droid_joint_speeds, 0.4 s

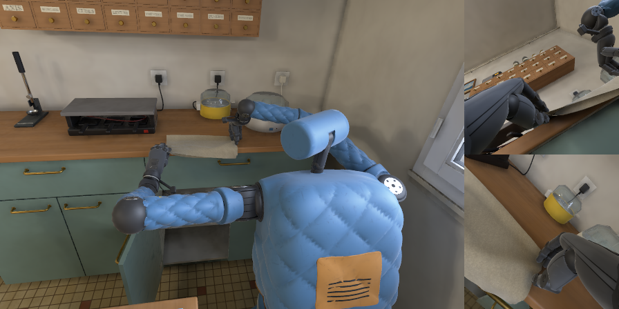R joints 138 -21 -86 57 76 -90 71, 609 195 897, 2 -6 -100, 99 10 1, 24, tips 17 26 124, 25 66 124, 6 66 125, -14 61 122. L joints 78 115 -83 119 79 55 11, 537 494 891, 94 -26 -20, -20 5 -98, 0, tips 16 -38 125, 24 -51 125, 6 -50 125, -13 -47 121. Torso joints 71. Camera -451 408 1462, 84 -16 -51, -16 -99 5

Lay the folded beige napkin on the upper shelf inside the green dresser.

[0.00, 0.00, 0.00, 0.00, 0.00, 0.00, 0.00, 0.03, 0.000, -0.073, -0.007, 0.006, 0.078, -0.007, 0.000, 0.061, -0.003, -0.007, 0.071, -0.005, 0.00, 0.00, 0.00, 0.00, 0.00, 0.00, 0.00, 1.00, 0.000, 0.000, 0.000, 0.000, 0.000, 0.000, 0.000, 0.000, 0.000, 0.000, 0.000, 0.000, 0.000]
